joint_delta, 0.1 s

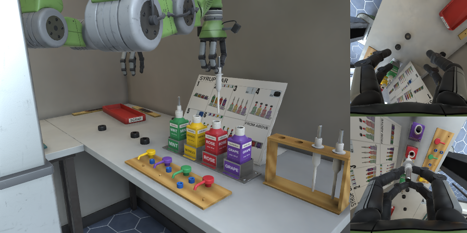R joints -23 -4 90 29 112 156 -60, 496 -21 1126, 0 -1 -100, -96 -28 0, 9, tips 19 -12 145, 18 12 145, -18 5 142, -18 -5 142. L joints 28 -16 90 43 111 158 -61, 449 390 1096, 0 0 -100, 82 58 0, 74, tips 18 45 146, 18 -45 146, -18 -45 146, -18 44 147. Torso joints 834. Base. Camera -190 -641 1220, 62 74 -27, 76 -65 -3

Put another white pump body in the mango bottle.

R435545466488514488487491t500525486i500464478m500472481r500527482 L500500500500500500500501t500500500i500500500m500500500r500500500 B500500500
